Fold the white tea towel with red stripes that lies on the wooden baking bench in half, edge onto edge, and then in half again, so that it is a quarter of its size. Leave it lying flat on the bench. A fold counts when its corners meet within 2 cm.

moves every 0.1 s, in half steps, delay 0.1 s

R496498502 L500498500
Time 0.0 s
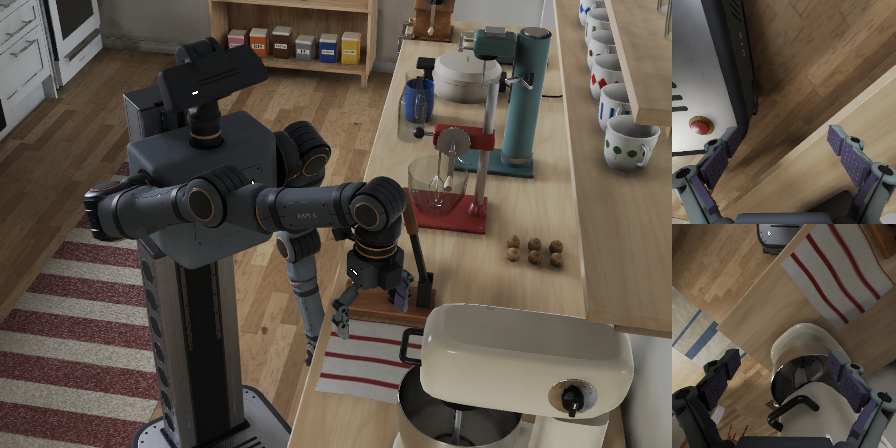C535 R516725503500600500582500557106e451692545 L501934644512599496583493555106e479798659

R496496502e500502500 L500496500
R496490502e500492500 L499490501e500492500
R496480502e499480501 L499480501e500482500
R496470502e500472500 L499470501e500472500
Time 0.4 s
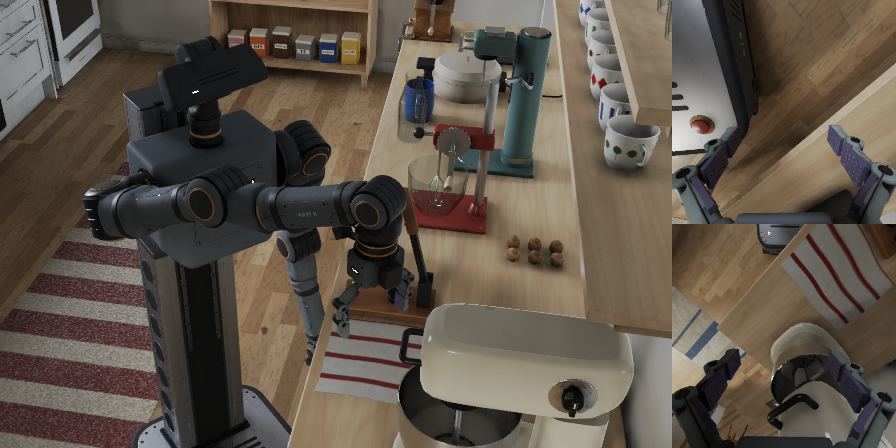C535 R516724503500600500582500557106e451692545 L501933644511599496583493555106e479798659

R496460502e501462499 L500460500e501462499
R496452502e501462496 L500450500e499454501
R496444502e505470491 L499442499e492448512
R494438500e507474490 L497438500e488446519
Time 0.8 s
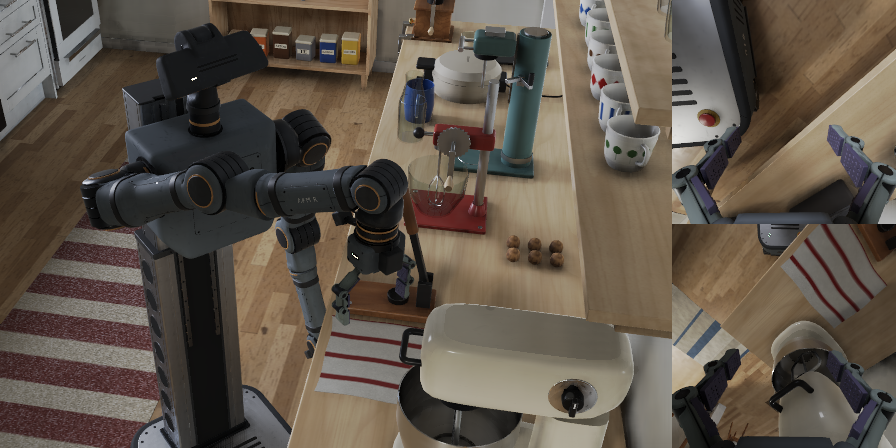C535 R516717503500600500582500557106e451686545 L501925644511599496583493555106e479791659

R494440500e504466493 L499440501e489446515
R496446502e501456496 L500446500e497448506
R496450502e501452499 L500450500e501450499
R496450502e500452500 L499450499e501452499
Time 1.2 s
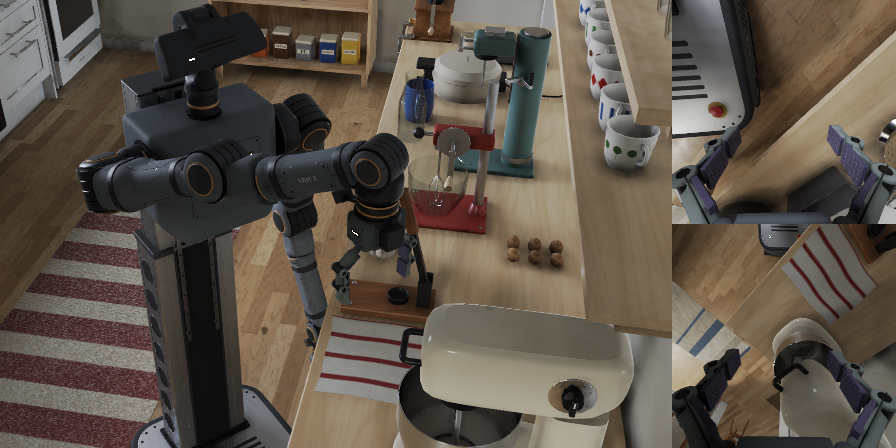C535 R516706503500600500582500557106e452679544 L501915644511599496583493555106e477781662

R496448502e500450500 L497448500e499450501
R496450502e500452500 L499450501e501450499
R496448502e500452500 L499448501e501450499
R496446502e500450500 L500448500e501450499
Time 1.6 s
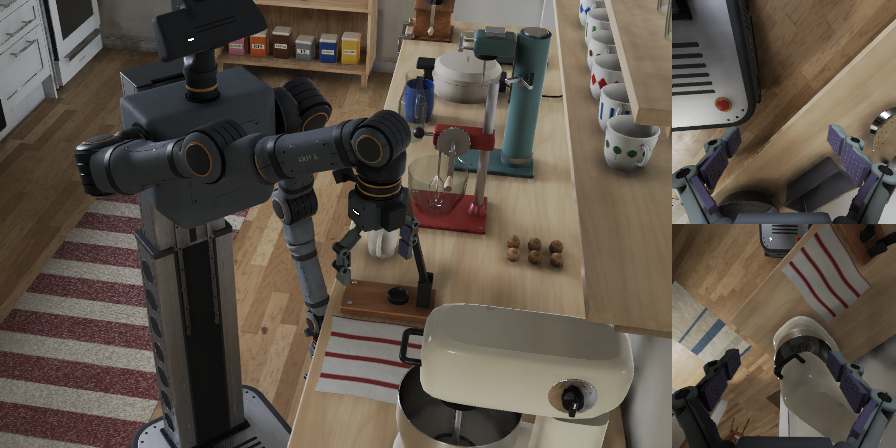C535 R516697503500600500582500557106e452670544 L501906644511599496583493555106e477772662

R496444502e500448500 L500446500e497448503
R496448502e500450500 L500448500e501450499
R496448502e501452499 L499448501e500450500
R496448502e501452499 L497448500e500450500
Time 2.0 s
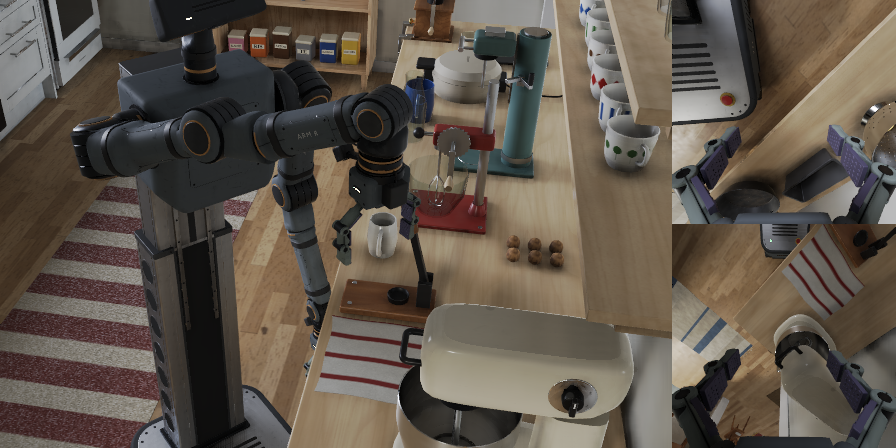C535 R516687503500600500582500557106e452660544 L501896644511599496583493555106e477763662

R496446502e500450500 L499446499e499450501
R496446502e500450500 L499446499e499450501
R496448502e500450500 L499448501e501450499
R496450502e501452499 L499450501e503450497
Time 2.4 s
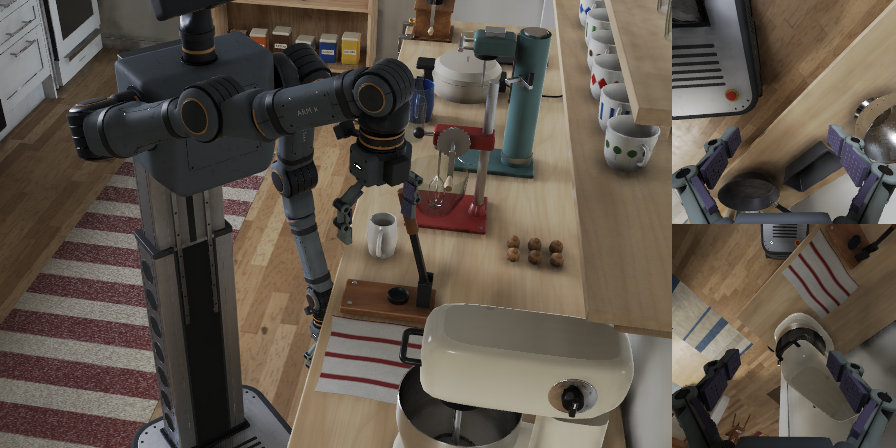C535 R516678503500600500582500557106e452651544 L501886644511599496583493555106e477753662

R496448502e500452500 L500448500e501450499
R494448500e500450500 L500448500e500450500
R494448500e500452500 L499448501e501450499
R494448500e499450499 L497448500e500450500
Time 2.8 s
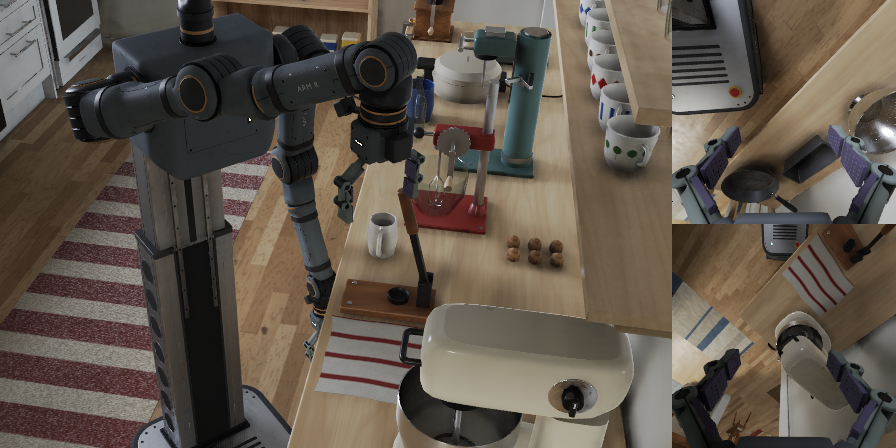C535 R516668503500600500582500557106e452641544 L501877644511599496583493555106e477744661

R496448502e501452499 L499448499e501450499
R494450503e500450500 L499450499e501450496
R494456503e497442503 L499456501e508454488
R496464502e495432509 L499464501e513460480
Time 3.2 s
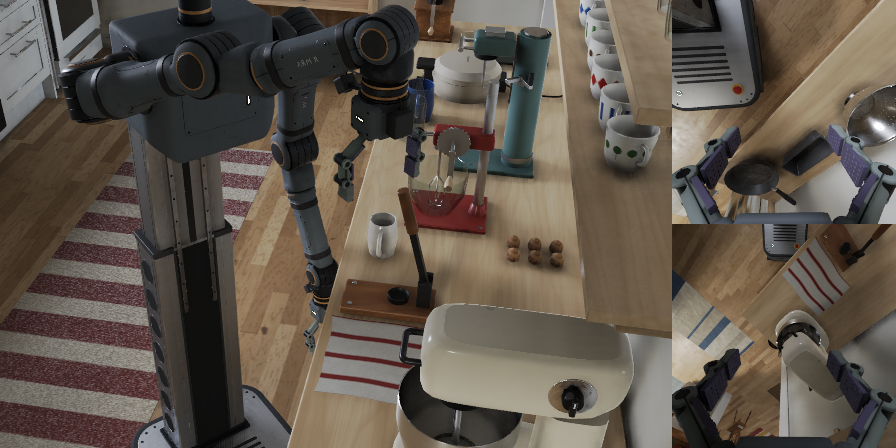C535 R516659503500600500582500557106e452632544 L501868644511599496583493555106e477734661

R496474502e495450506 L497474500e511472483
R494484503e497476503 L499484499e505484491
hold
hold
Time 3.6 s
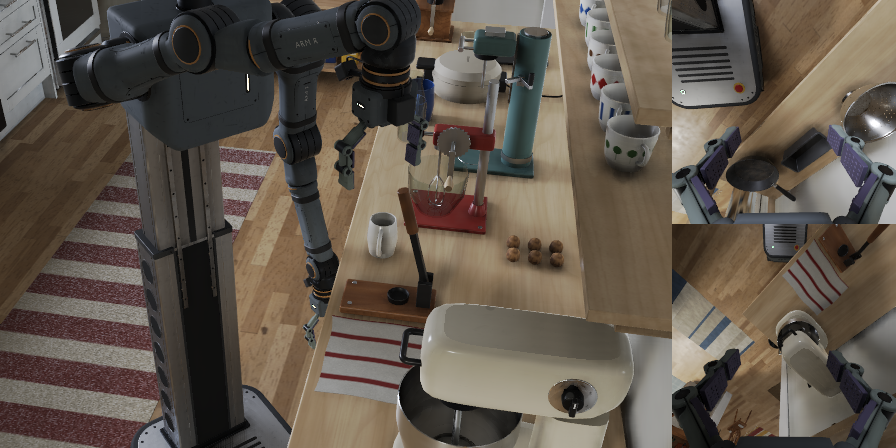C535 R516655503499600500582500557106e451622545 L501864644511599496583493555106e479728658

hold
L482494505499492501479
L464488510496484504460
L447482514492474506460
R493496502 L442476512490468507460
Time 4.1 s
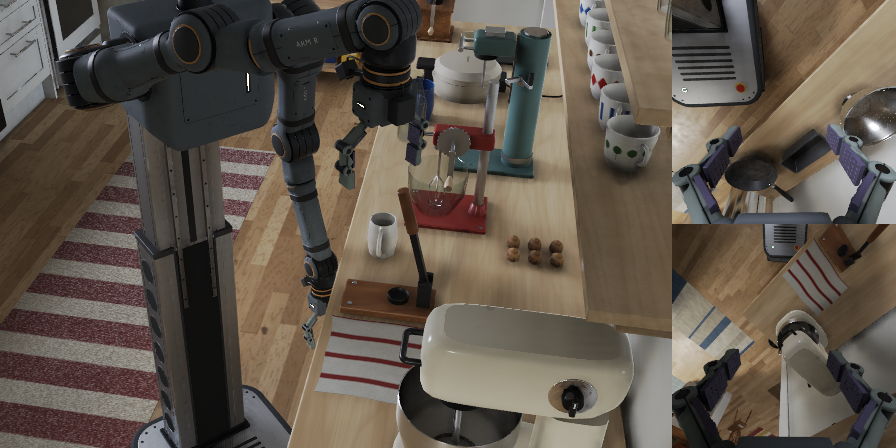C535 R517655503499600500582500557106e451622545 L498863645510599496580494559100e477728660

L438470508490462507460
L441464505491460510469
L445460501491460510500
L450456498491460510500
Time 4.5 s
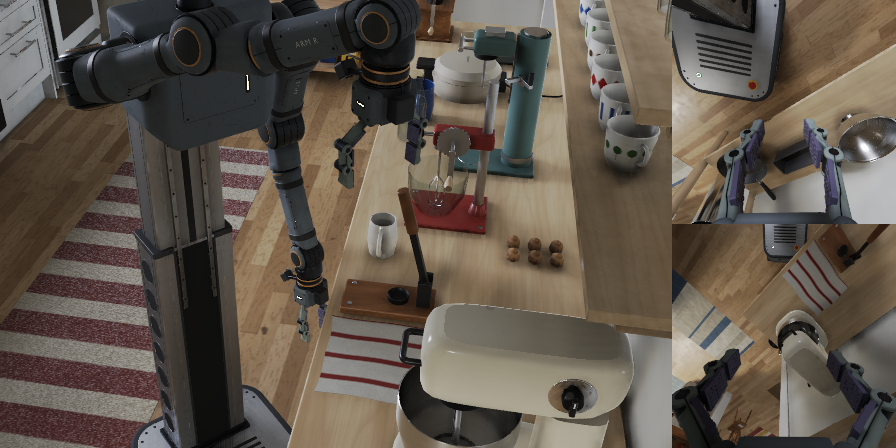C535 R516655503499600500582500557106e451623545 L488858646507599492565502576045e468724669

L456454492491460510500
L461450486489458512500
L467448483489460512500
L471446479489460512500
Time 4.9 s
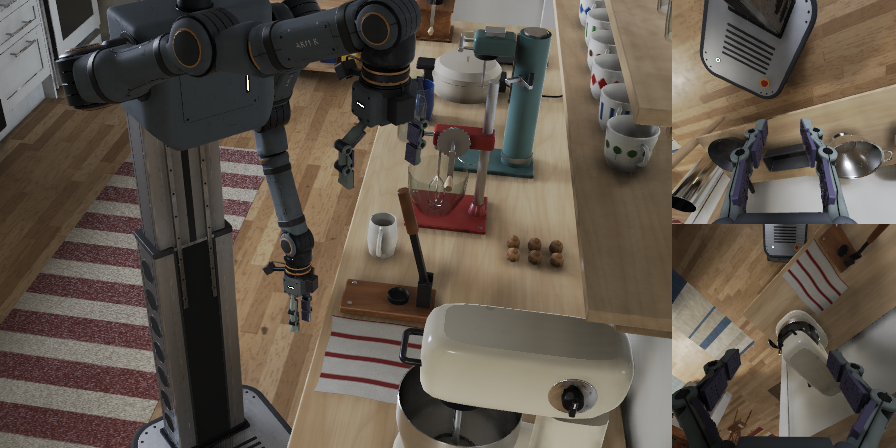C535 R516655503499600500582500557106e451623545 L480850645502599488543510590044e460718677

L475442474488460513500
L477440468488460513500
L481436464488462516500
L486436460488462516500
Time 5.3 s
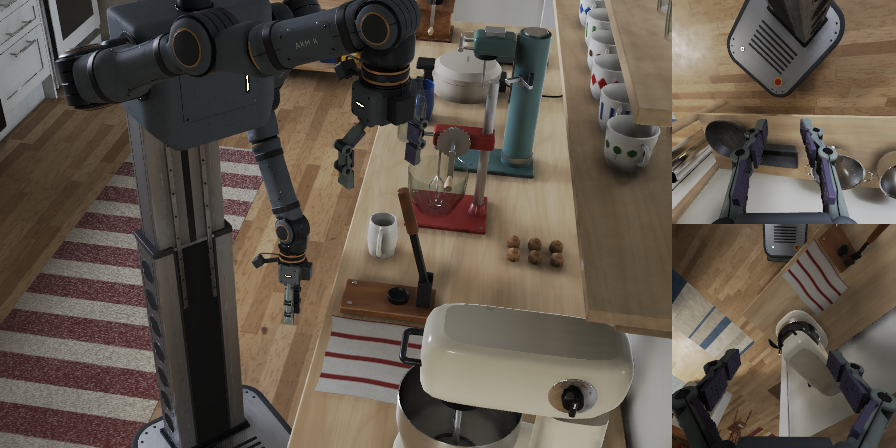C535 R516655503499600500582500557106e451623545 L475839641498598481518519597044e454712683

L488432457488462516500
L491430454488462516500
L494428451488462519500
L496426445487464520500
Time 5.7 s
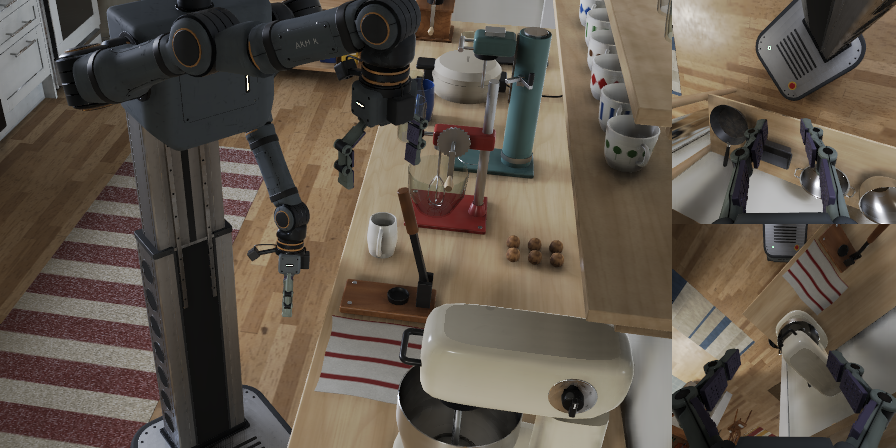C535 R516655503499600500582500557106e451623545 L473827633494596474492526596044e449706687

L499426442488464522500
L502424439487466523500
L504424433488466525500
L508422429488466525500
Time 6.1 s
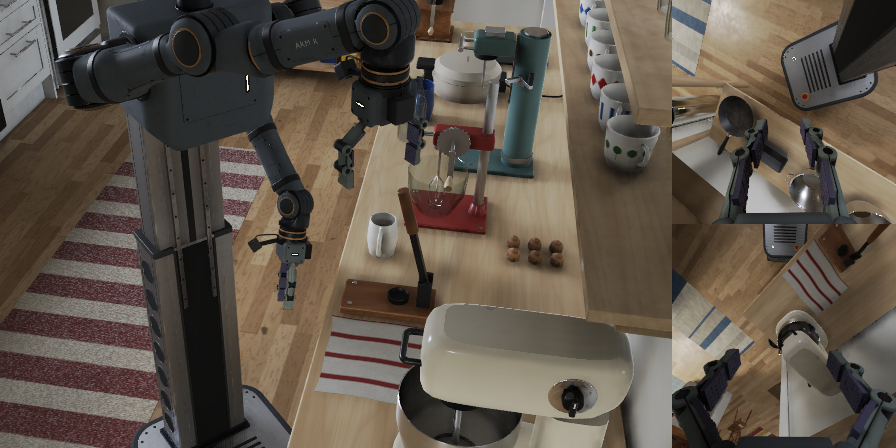C535 R516655503499600500582500557106e451623545 L473814623489593465466530589044e446702689

L512422422490466526500
L518424416490468526500
L523426407491470527500
L530428402491472527500
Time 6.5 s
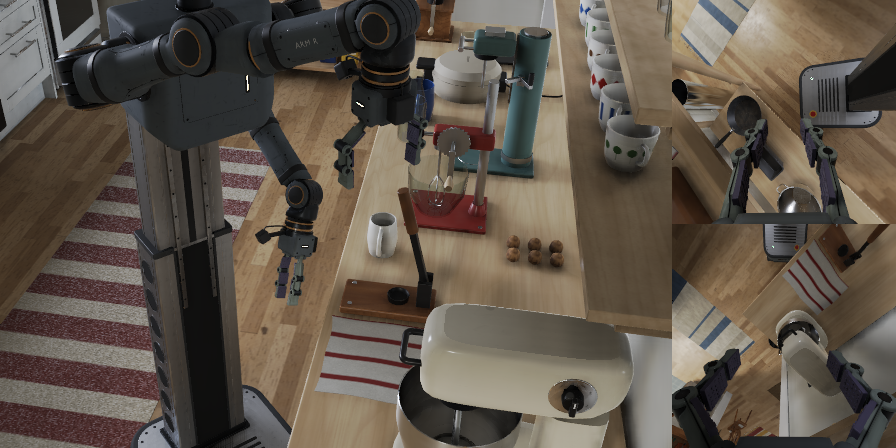C535 R516655503499600500582500557106e451623545 L475799609483588456444528578044e445702687

L535432399495474526500
L541438399497476524500
L547442399499478521500
L551448400501480517500
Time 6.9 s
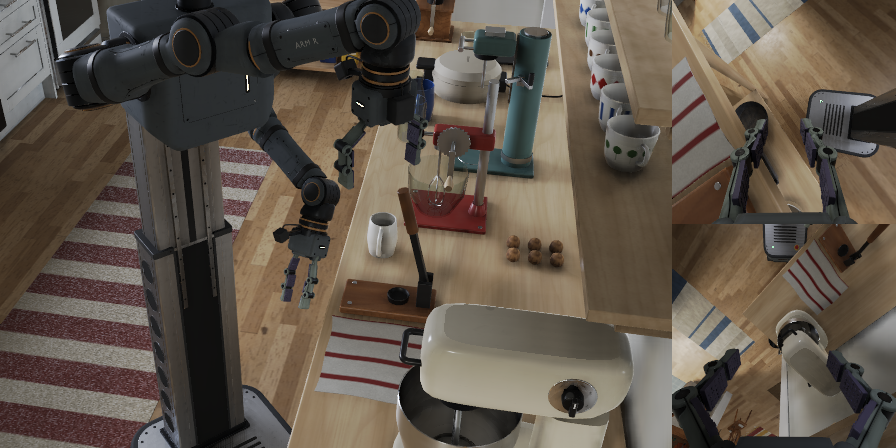C535 R516655503499600500582500557106e451623545 L482787591477584450427519566044e448710680

L555454399502480515500
L555464399505478515500
L551478400506478514500
L544490408506480511500
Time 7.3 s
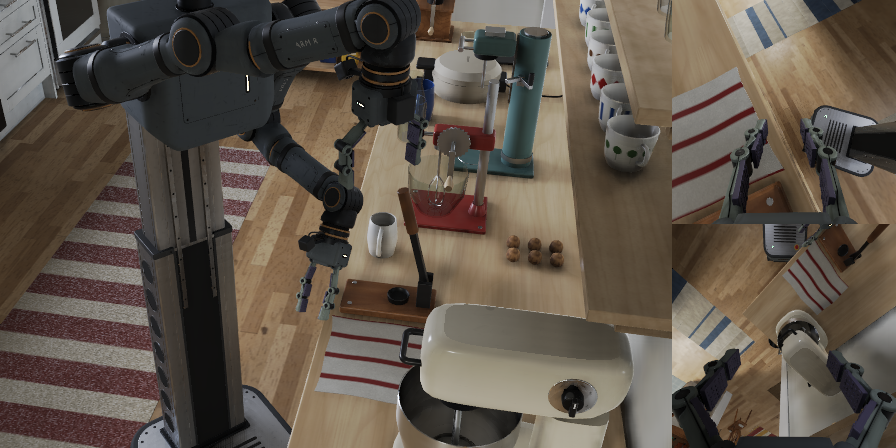C535 R516655503499600500582500557106e451623545 L492779573475582448417510555044e457722666

L532502424505484507500
L520508443503488506500
L509508470
L502502489
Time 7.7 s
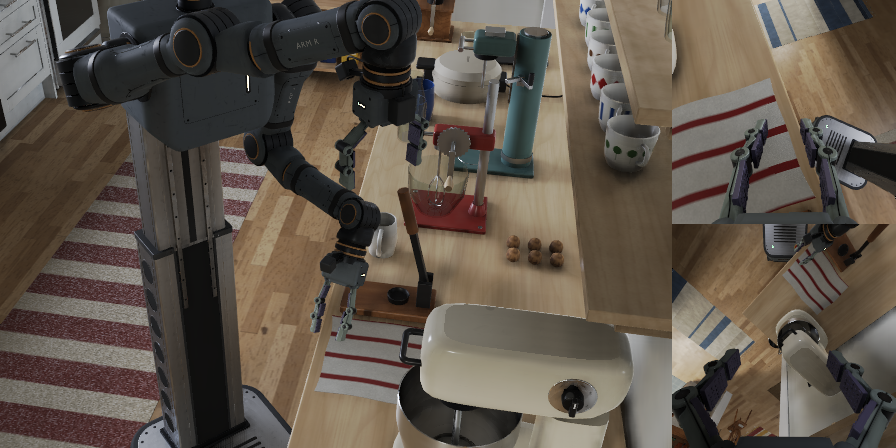C535 R517655502499600500582500557106e451623545 L499779557475582449411502546044e464727651

hold
hold
hold
hold
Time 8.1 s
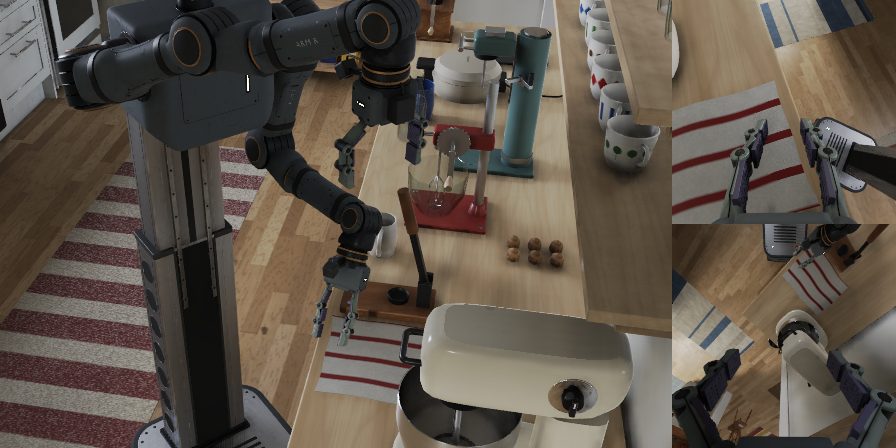C535 R516655503499600500582500557106e451623545 L500779556475582448411502545044e464727650

hold
hold
L496498502
hold
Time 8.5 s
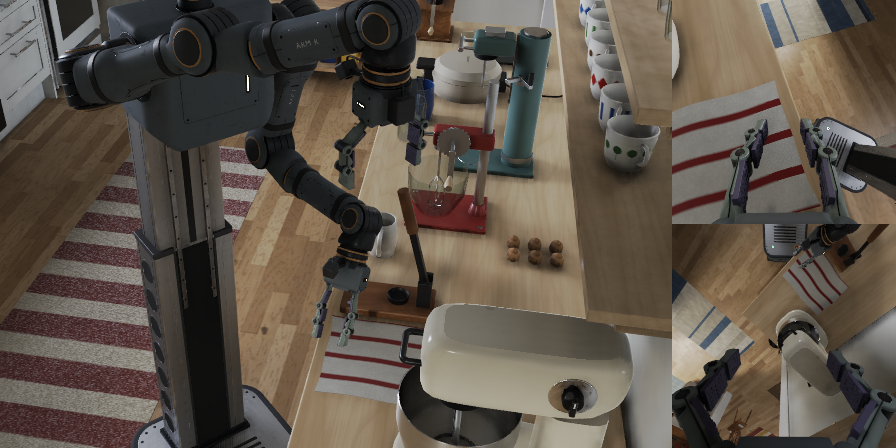C535 R516655503499600500582500557106e451623545 L500779556475582448411502545044e464727650

hold
hold
L494512503
L493524505
L493534505
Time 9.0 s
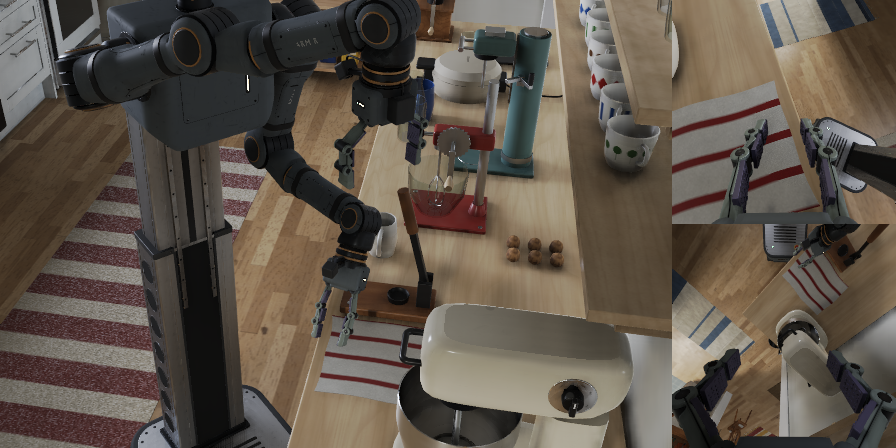C535 R516655503499600500582500557106e451623545 L499780556476582448411502545044e464727650

L497536503
L499530501
L499524501
L499516501
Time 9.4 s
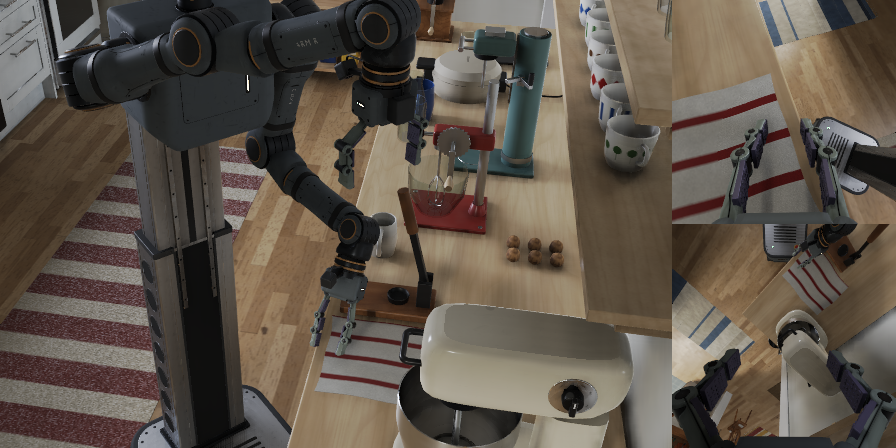C535 R516655503499600500582500557106e451623545 L499786556475582448411502545044e465728650

L499512501
hold
hold
hold
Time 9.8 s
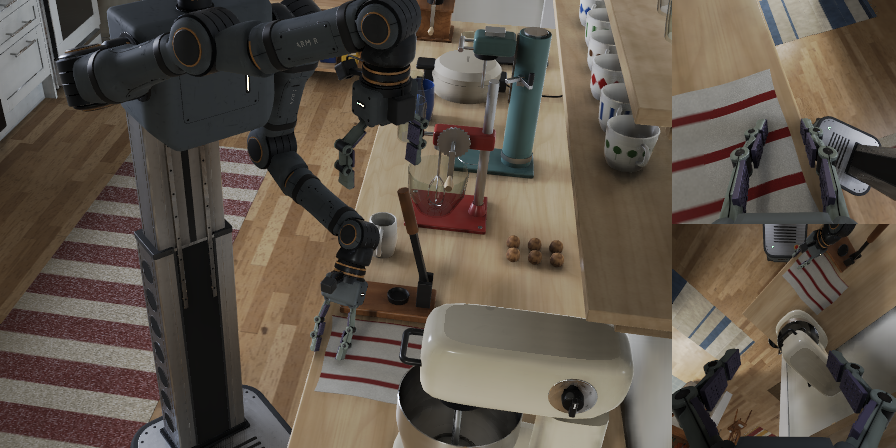C535 R516655503499600500582500557106e451623545 L499789556475582448411502545044e465728650

hold
L500500500500500500496
L501500499500500500492
L504500498
L504500498500500497495
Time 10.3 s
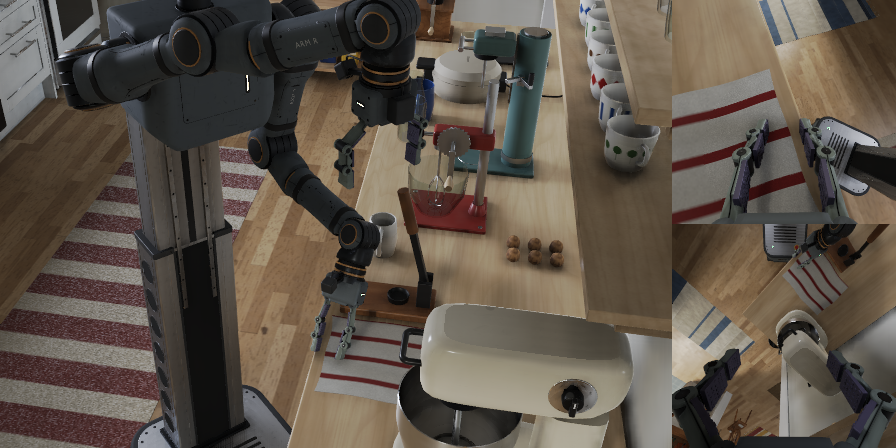C535 R516655503499600500582500557106e451623545 L499789556475582448411501545037e466728650

L504500498
L504502498499500499496
L504500498500500500500
L504502498500500500496
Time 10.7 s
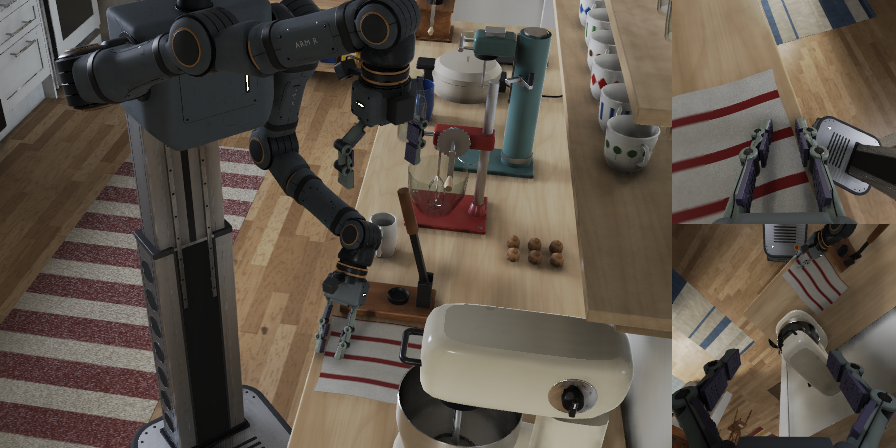C535 R516655503499600500582500557106e451623545 L500789556475582448411502545028e467728650

L506500497
L506500497500500497494
hold
L503500497500500497495
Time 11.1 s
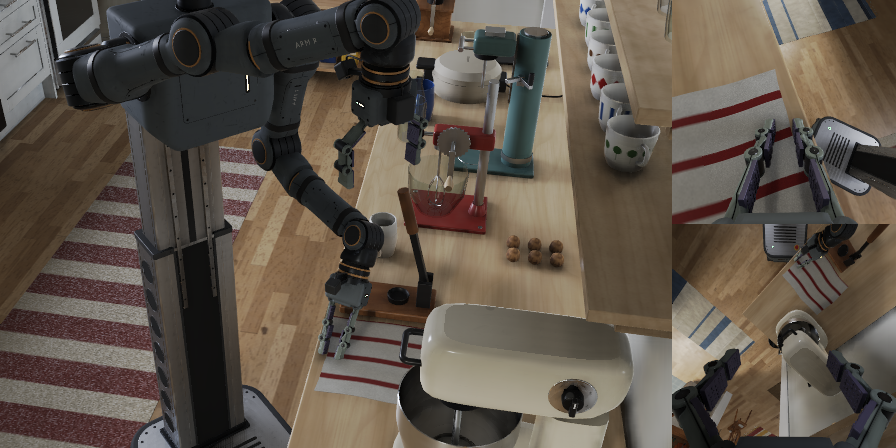C535 R516655503499600500582500557106e451623545 L501789555475582448411501546019e468728650

L503500497
L504500498
hold
hold
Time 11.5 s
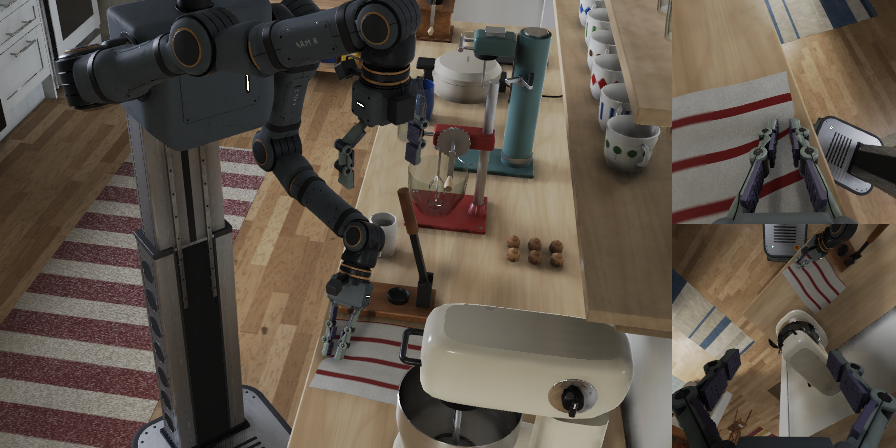C535 R516655503499600500582500557106e451623545 L502789555475582448411502546014e468728649

hold
L500500500499500499497
L501498499499500499493
L501498499
L503496497500498500493
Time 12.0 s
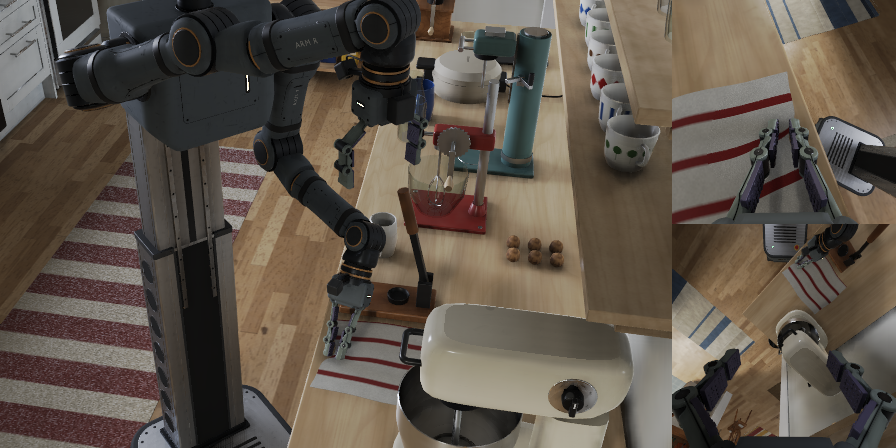C535 R516655503499600500582500557106e451623545 L502789554476582448411503546010e469729649

L501496499
L501494499500500500495
L501490499
L501490499501500501500
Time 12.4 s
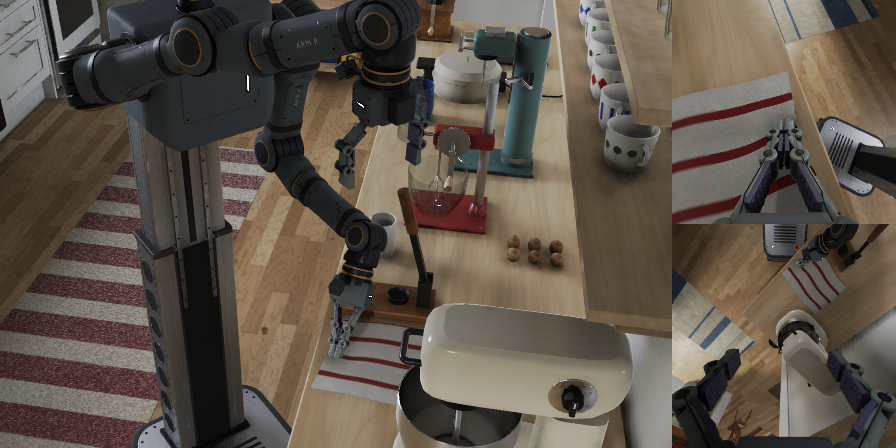C535 R516655503499600500582500557106e451623545 L503788554476582448411503545000e469729649

L500492500
hold
hold
hold
L492492503499496501540
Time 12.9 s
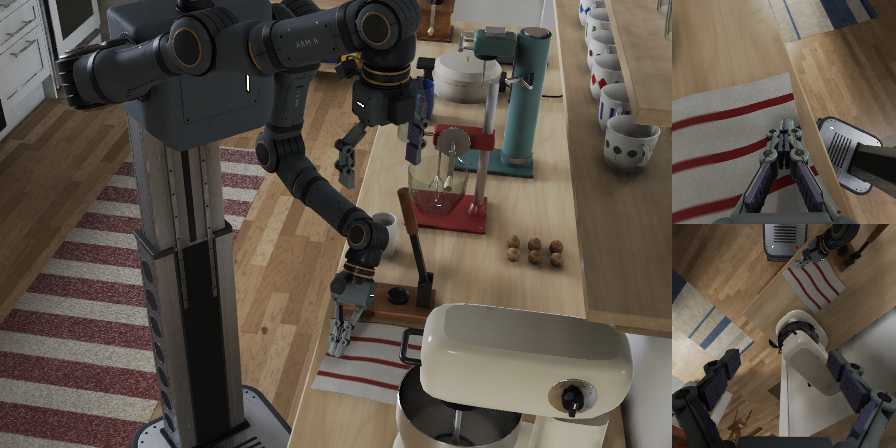C535 R516655503499600500582500557106e451623545 L503787554475582448411502545000e470729649

L483484506499490501540
L479482508499486501540
L481486509497488500540
L486492506497492500534
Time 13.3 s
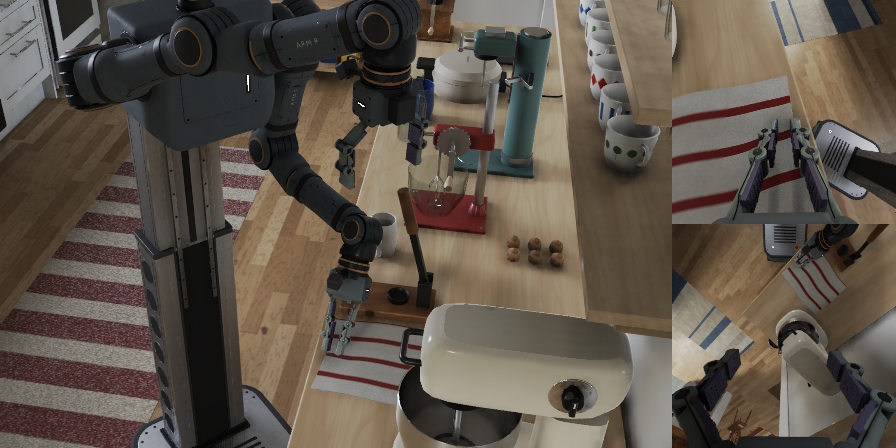C535 R517655503499600500582500557106e451623545 L501785555478581446408501540022e466728650

hold
hold
hold
hold
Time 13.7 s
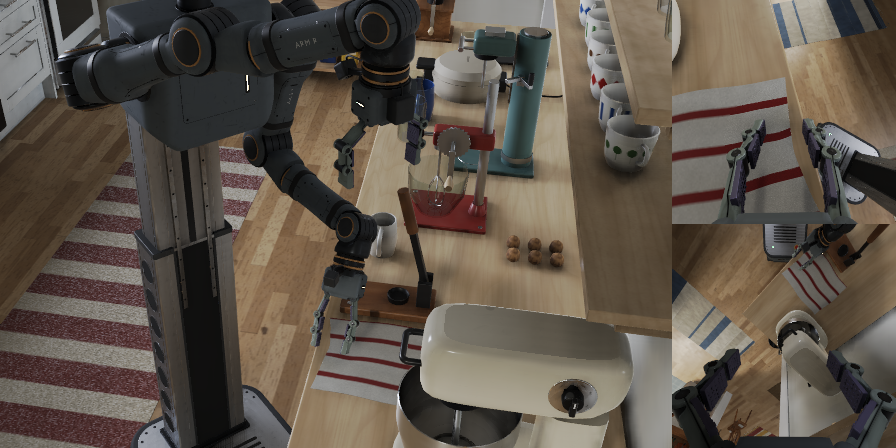C535 R516655503499600500582500557106e451623545 L500785555479581445407502537050e463727651

hold
hold
hold
hold
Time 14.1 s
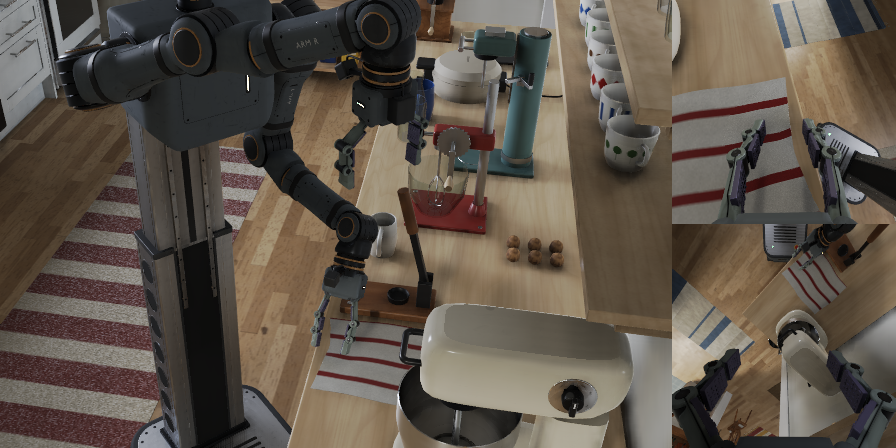C535 R516655503499600500582500557106e451623545 L500785555479581445407501537050e463727651

L497508497
L496518496
L496522496
L496520499
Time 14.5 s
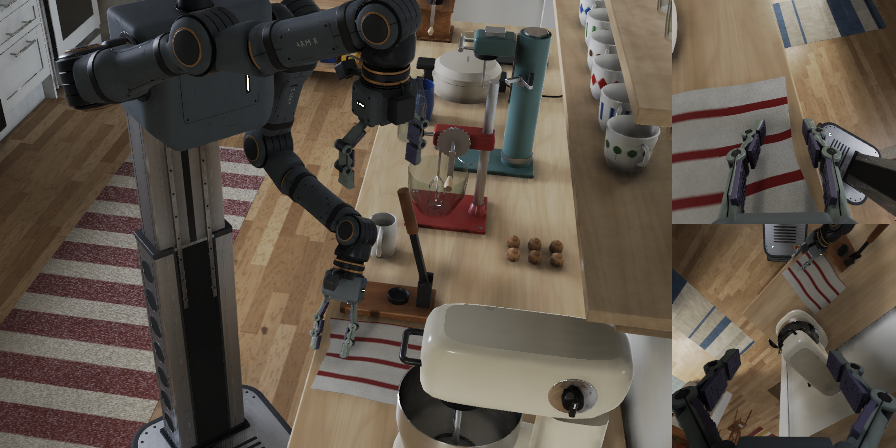C535 R516655503499600500582500557106e451623545 L500787555479581445407501537050e463727651

L499512501
L499506501500500500495
L501500501
L503500500500500500490
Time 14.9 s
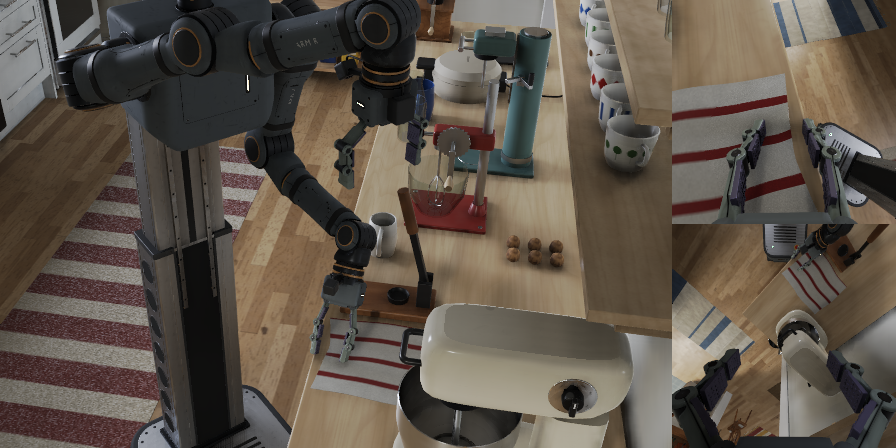C535 R516655503499600500582500557106e451623545 L500789554479581445407501537050e464727650

L506500500
L504502498500500500495
L506500497
L506500500501500499494
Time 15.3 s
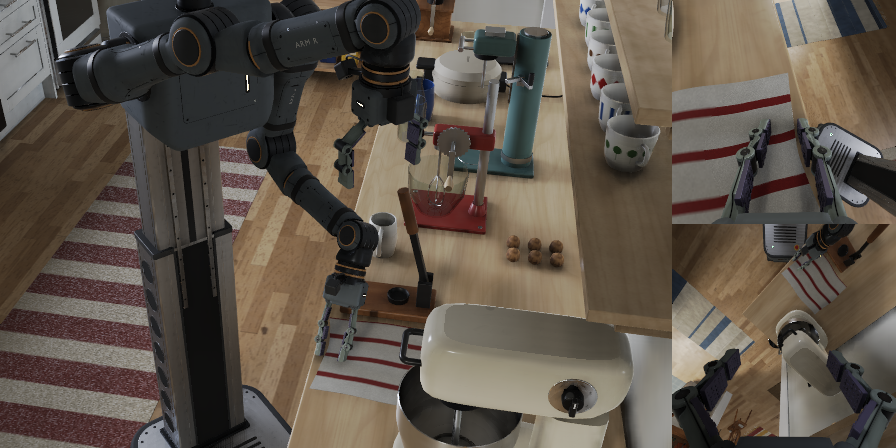C535 R516655503499600500582500557106e451623545 L501789554479581445407501537035e465728650

L507500498
L504502498500500500493
L504502498500500500500
L503502500500500500493
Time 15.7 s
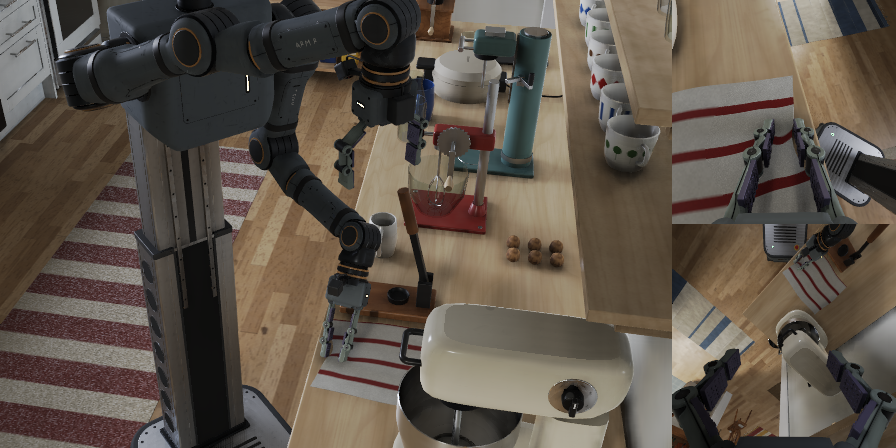C535 R516655503499600500582500557106e451623545 L502789553479581445407502537023e466728650

L504502498
L504502498
hold
hold
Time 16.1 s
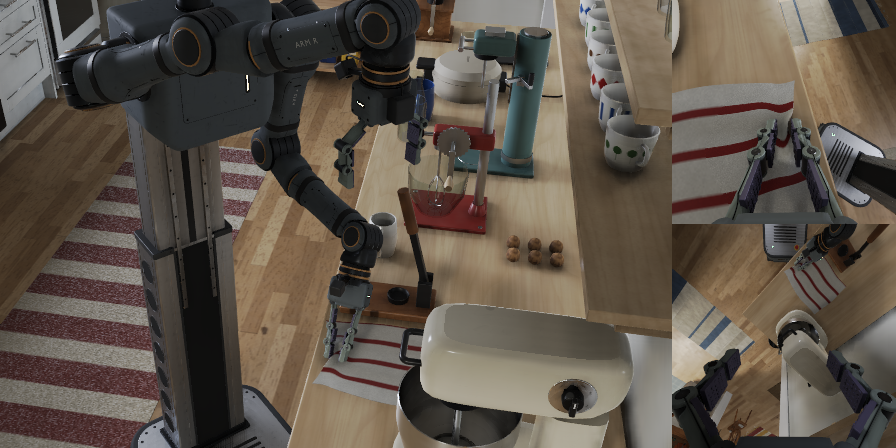C535 R516655503499600500582500557106e451623545 L503789553479581445407502537018e468728650

hold
L503500500501500499495
L504500498501500499491
L506498497
L506498497500500500492
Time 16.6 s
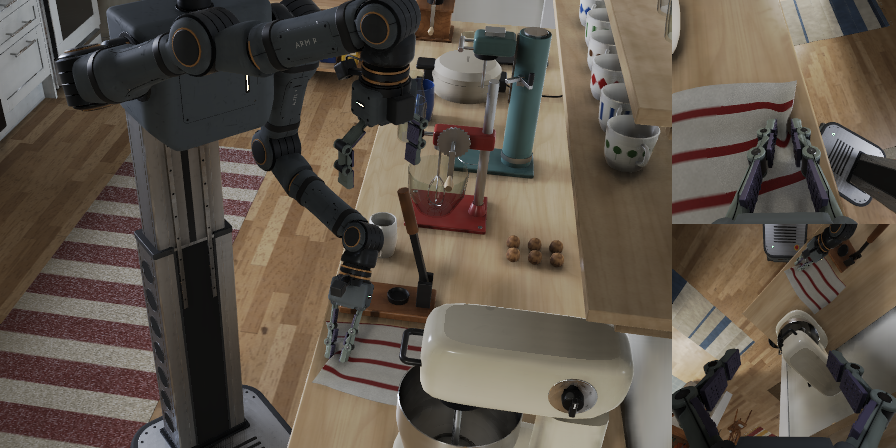C535 R516655503499600500582500557106e451623545 L503789553480581445407502537017e468728649

L504496498
L503494500500500500495
L503492500
L501492499
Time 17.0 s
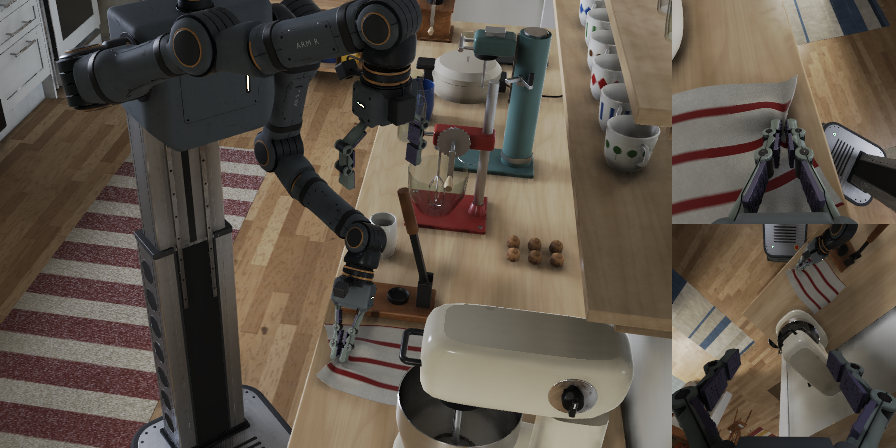C535 R517655503499600500582500557106e451623545 L505789552479581445407502537003e469729649

hold
hold
hold
hold
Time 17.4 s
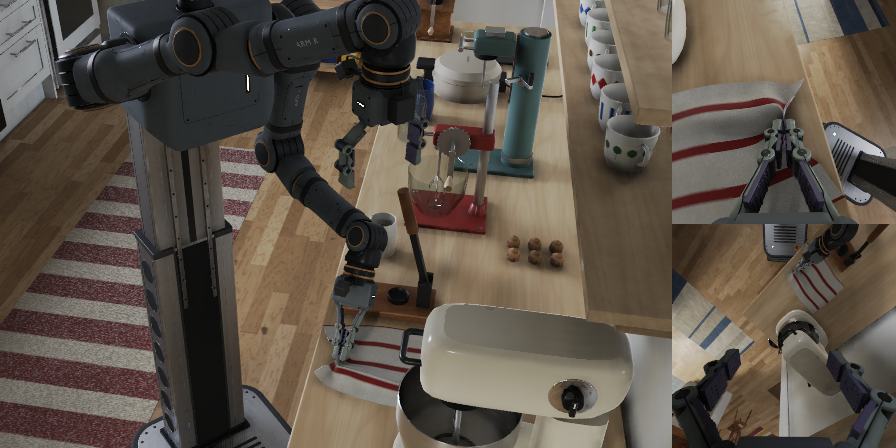C535 R516655503499600500582500557106e451623545 L505788552480581445407502537002e470729649

L506488500506496503500
L514476499511494502500
L528468496520490502500
L538468494524490500500
L549472491531488499500
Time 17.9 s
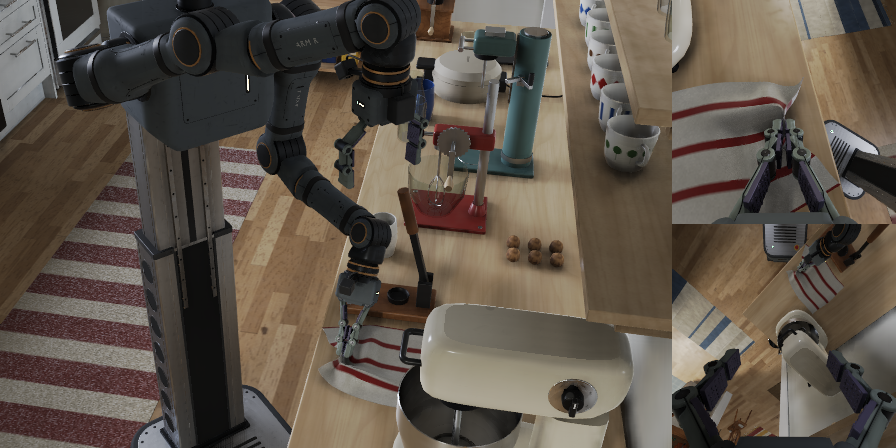C535 R516655503499600500582500557106e451623545 L508785552480584450406499534002e471729646

L552476491534488499500
L549482491535490497500
L542486493531492496500
L534488493525494496500
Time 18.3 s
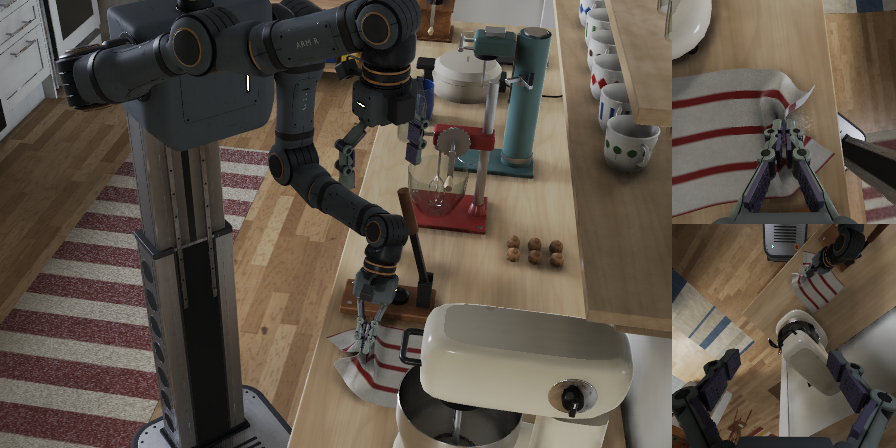C535 R517655503499600500582500557106e451623545 L517781550483593466404493527002e479730636

L524490495518494498500
L513492498510496498500
L504496501504498498500
hold
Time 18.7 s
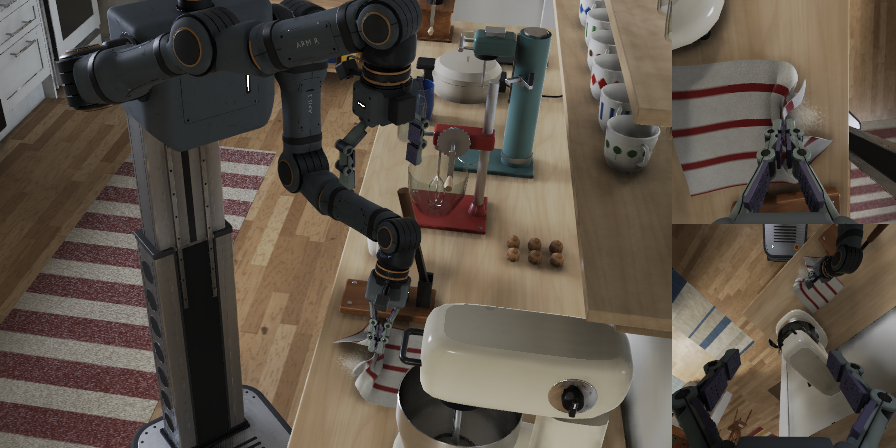C535 R517655503499600500582500557106e451623545 L522779549486596478403491522002e484729628

hold
hold
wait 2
L486500503492502500500
R493500505 L472504507483506501500
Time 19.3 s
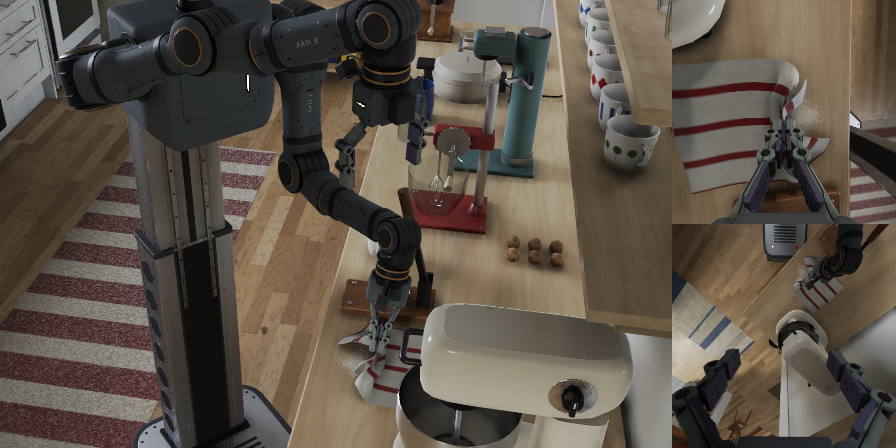C535 R517655503499600500582500557106e451623545 L523779549486597478403491522002e483729628

L455510510475508501500
L447514514469510501500
L440518515463512504500
L438522514462512506500
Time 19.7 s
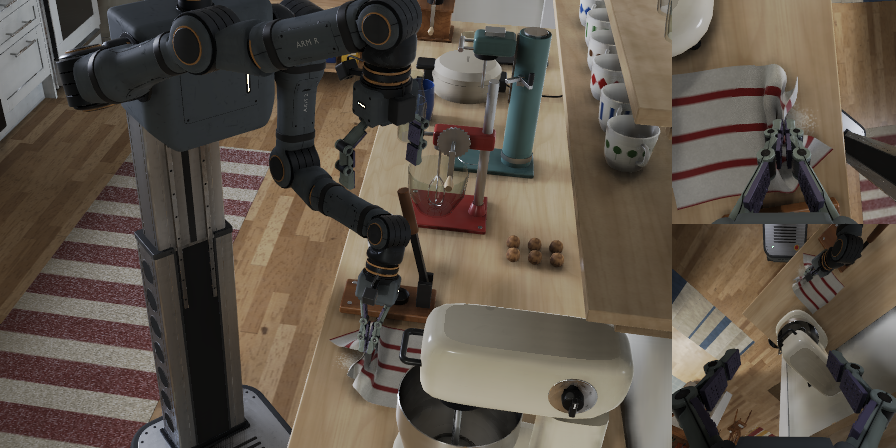C535 R517655503499600500582500557106e451622545 L516781550484593466404494528002e477730636

L438524514464512507500
L441526514468512508500
L448522512473510508500
L458518510480506506500
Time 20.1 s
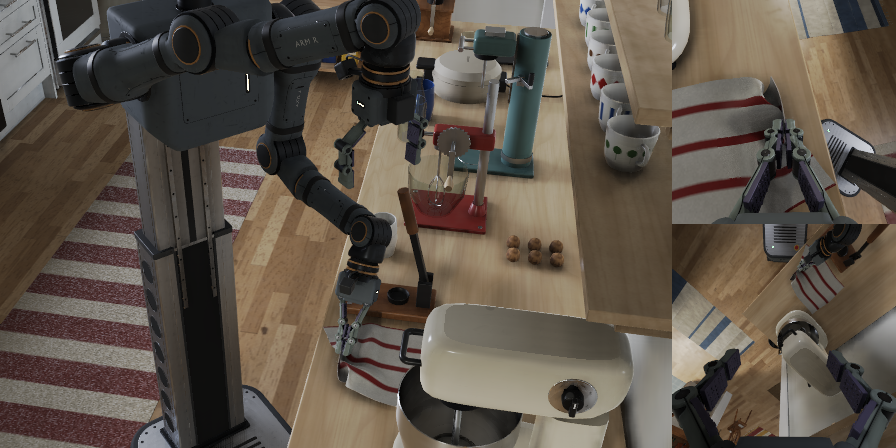C535 R516655503499600500582500557106e451622545 L505785553478582448407498536002e470729648

L473510505
L487504502496502502500
hold
L499498501
